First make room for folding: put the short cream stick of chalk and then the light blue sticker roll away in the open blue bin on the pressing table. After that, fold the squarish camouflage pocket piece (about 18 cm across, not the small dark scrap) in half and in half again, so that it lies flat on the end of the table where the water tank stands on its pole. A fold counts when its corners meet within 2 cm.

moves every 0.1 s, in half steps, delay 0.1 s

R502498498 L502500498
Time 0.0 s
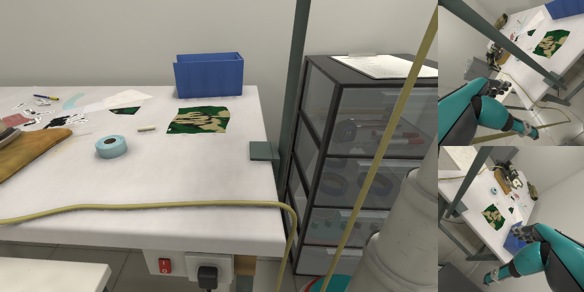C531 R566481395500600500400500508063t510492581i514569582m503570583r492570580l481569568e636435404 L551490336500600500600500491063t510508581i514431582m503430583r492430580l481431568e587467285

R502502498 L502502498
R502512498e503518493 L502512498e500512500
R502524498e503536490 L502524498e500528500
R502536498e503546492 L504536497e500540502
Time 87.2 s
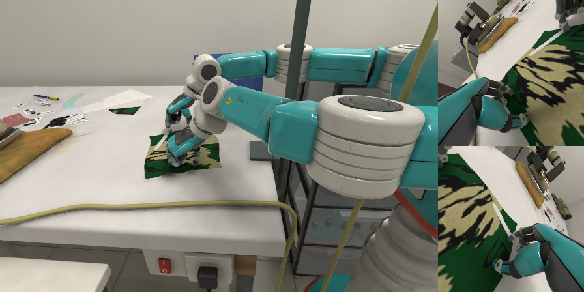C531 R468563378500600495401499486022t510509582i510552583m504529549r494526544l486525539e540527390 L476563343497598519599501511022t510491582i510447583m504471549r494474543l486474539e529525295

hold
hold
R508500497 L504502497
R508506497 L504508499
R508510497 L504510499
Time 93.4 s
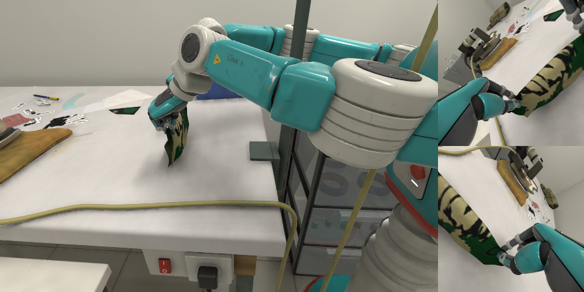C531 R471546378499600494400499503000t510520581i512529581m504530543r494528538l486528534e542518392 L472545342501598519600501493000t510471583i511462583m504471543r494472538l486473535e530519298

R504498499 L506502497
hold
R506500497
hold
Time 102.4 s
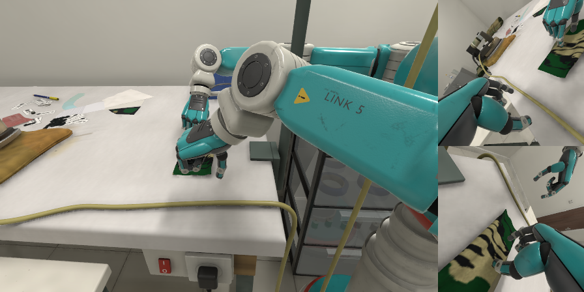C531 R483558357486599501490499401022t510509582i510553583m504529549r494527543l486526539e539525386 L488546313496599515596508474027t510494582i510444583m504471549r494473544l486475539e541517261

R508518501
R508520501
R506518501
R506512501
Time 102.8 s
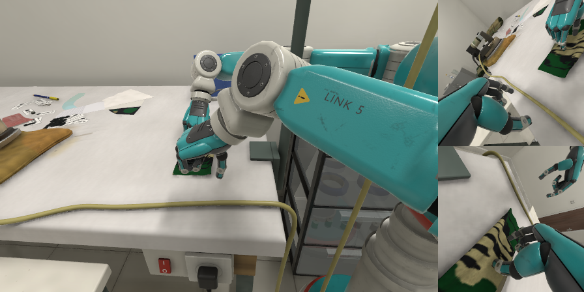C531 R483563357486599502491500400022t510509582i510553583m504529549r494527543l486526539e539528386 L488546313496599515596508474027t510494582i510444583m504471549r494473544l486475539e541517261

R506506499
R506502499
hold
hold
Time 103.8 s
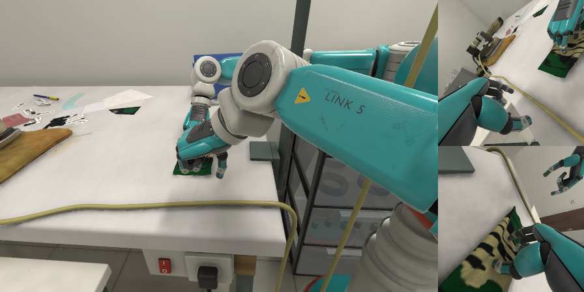C531 R483564357486599501491500400022t510509582i510553582m504529549r494527543l486526539e539529386 L488546313496599515596508474027t510494582i510444583m504471549r494473544l486475539e541517261

Rt500506500i500495500
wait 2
R504504501i500495500
hold
R506504501i500495500
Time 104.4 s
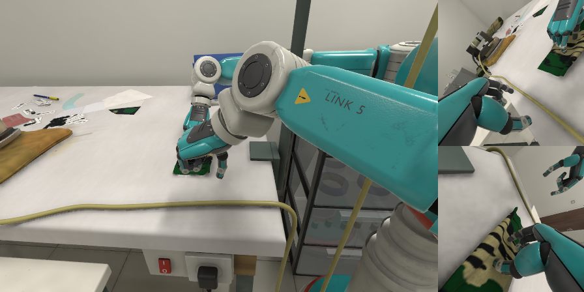C531 R483564357486599501491500400019t509511582i509550583m504529549r494527543l486526539e538529385 L488546313496599515596508474027t510494582i510444583m504471549r494473544l486475539e541517261

Rt500505500i501500500
hold
Rt501505500i501500500
Rt501506500
R506502499
Rt501506500
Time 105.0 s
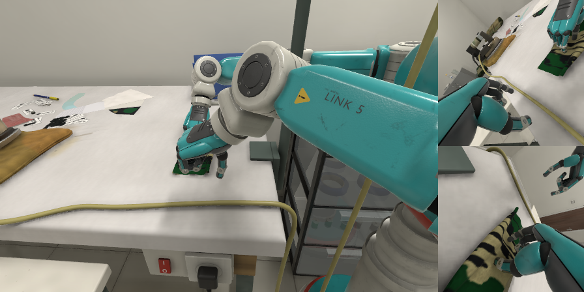C531 R483564357486599502491500400017t509514583i510551583m504529549r494527543l486526539e539529386 L488546313496599515596508474027t510494582i510444583m504471549r494473544l486475539e541517261

R506504499t501507499
hold
Rt501508499
Rt501506500
R506504499
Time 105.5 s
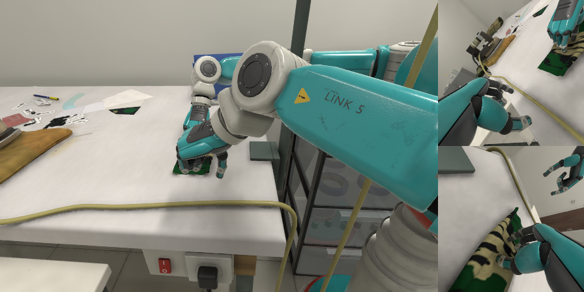C531 R483564357486599502491500400012t509518582i510551583m504529549r494527543l486526539e539529386 L488546313496599515596508474027t510494582i510444583m504471549r494473544l486475539e541517261

Rt501505500
Rt501506500
Rt501507499
Rt501508499
Rt501509499
hold
R506504497t501507499i500498500
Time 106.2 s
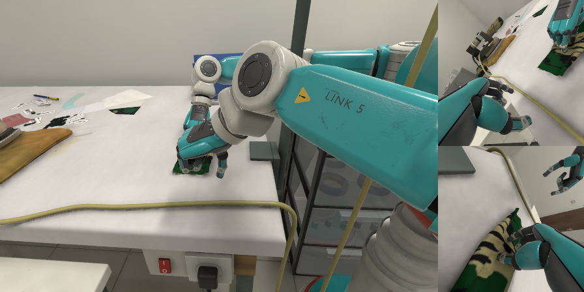C531 R483564357486599502491501400009t508520583i510550583m504529549r494527543l486526539e539528386 L488546313496599515596508474027t510494582i510444583m504471549r494473544l486475539e541517261

Rt502513496i501491499m500500499
Rt503515495i501489498m500500498r500500498l500500498
Ri501490498
Rm500500498
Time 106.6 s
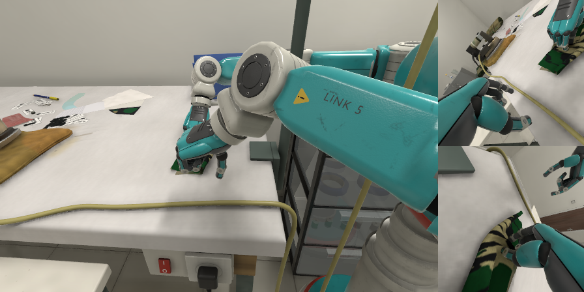C531 R483564357486599502491500400000t510533580i511543582m504529548r494527542l486526537e539529386 L488546313496599515596508474027t510494582i510444583m504471549r494473544l486475539e541517261

Rm500500498r500500498l500500498
Rm500500498
Rm500500498
Rm500500498r499500498l500501499
Rm500500498
Rm500500498r500501499
R506502501l500500499
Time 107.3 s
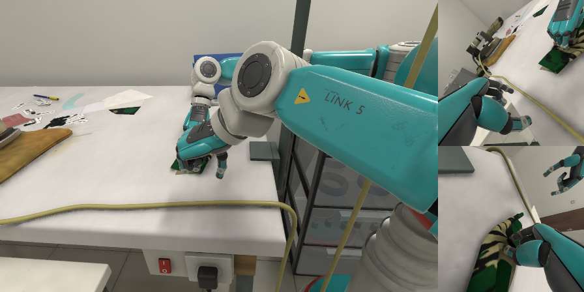C531 R483564357486599501491500400000t510533580i511543582m504529543r493527539l486527535e539529386 L488546313496599515596508474027t510494582i510444583m504471549r494473544l486475539e541517261

hold
R506500501t500496501i500499500m500500501r500500501l501500501
R506498501t500484503i500506501m500500504l501499502
Rt499476502i499511501m500499505r500499504l500500503
R506498501i499512501m500500505l500499502
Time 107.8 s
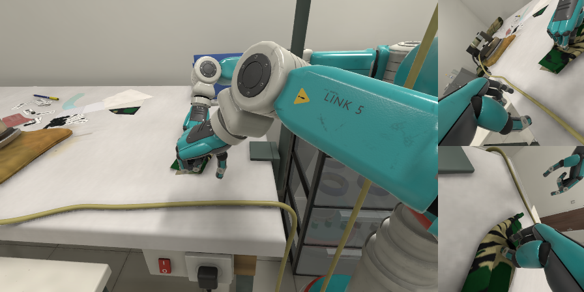C531 R483564357486599501491500400006t510522582i510547582m504529546r494527540l486526536e539529386 L488546313496599515596508474027t510494582i510444583m504471549r494473544l486475539e541517261

Rt500483500i499510500
Rt501489499i500506500r500500502l500499502
Rt500497500i500504500l500500501
Rt500501500l500500501
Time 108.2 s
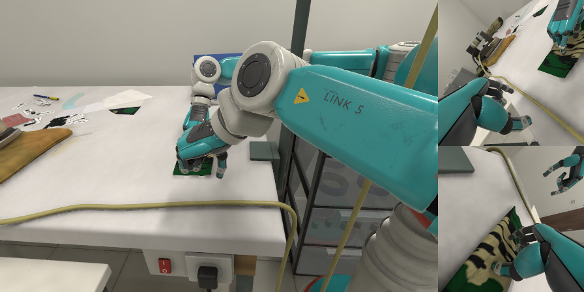C531 R483564357486599502491500400027t510506582i510557583m504529549r494526544l486526539e539529386 L488546313496599515596508474027t510494582i510444583m504471549r494473544l486475539e541517261

Ri500499500l500500501
Rt501508500i501491500m500500499r500500499l501500500
Rt501510499i501489499m500500498r500500498l500500498
Rt501509499i501490499l501500498
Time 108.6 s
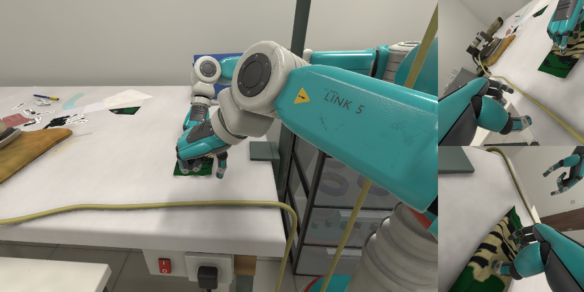C531 R483564357486599502491500400015t511514582i510548582m504529548r494526542l486526538e539529386 L488546313496599515596508474027t510494582i510444583m504471549r494473544l486475539e541517261

Rt500506499i500493499m500500498r500500498
Ri500497500m500500498r500500498l500500499
Rt500501500i500499500m500500498
Rt500500501r500501499l500501500
Rm500500501r500501500
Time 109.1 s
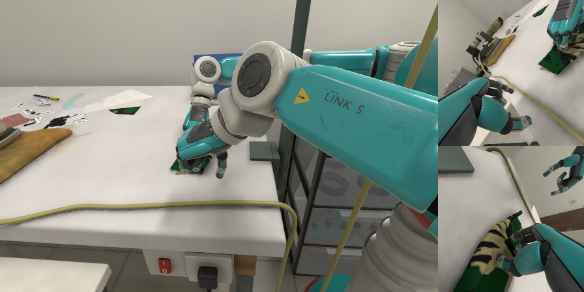C531 R483564357486599502491500400009t510517582i511545582m504529545r494527540l486526537e539529386 L488546313496599515596508474027t510494582i510444583m504471549r494473544l486475539e541517261

Rt500499501i500501501r500500501l500500501
R508500501
R508504501m500500501r500500501
R506506501t499500500i500499500l500500501
Rm500500501r500500501
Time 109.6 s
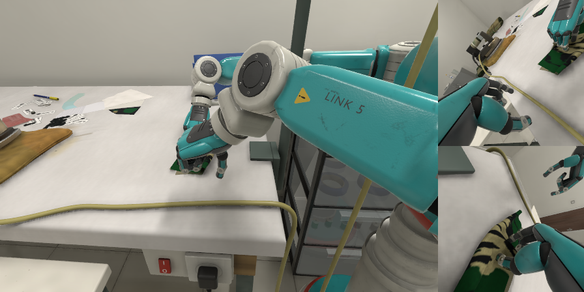C531 R483564357486599501491500400009t510518582i510545583m504529547r494527541l486526538e539529386 L488546313496599515596508474027t510494582i510444583m504471549r494473544l486475539e541517261

Rt500498500i500501500
R506504501t500493500i500506500m500500501r500500501l500500501
Rt500489500i500510500m500500501r499500501
Rt500488500i500511500m500500501
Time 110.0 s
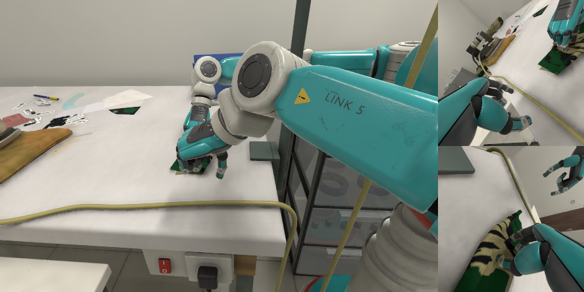C531 R483564357486599501491500400016t509513581i510548582m504529548r493527543l486526539e539529386 L488546313496599515596508474027t510494582i510444583m504471549r494473544l486475539e541517261

R506502501t501488500i500512500m500500501r500500501
R506500501t501491500i500511500
Rt501493500i500509500
Rt501494500i500509500
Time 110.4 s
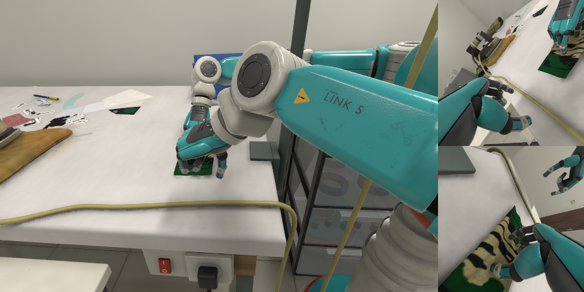C531 R483564357486599501491500400030t510503582i510557582m504529549r494527543l486526539e539529386 L488546313496599515596508474027t510494582i510444583m504471549r494473544l486475539e541517261

R506500499t501495500
R506502499t501494500i501508499
Rt500495500
R506502501t500494500i501508499
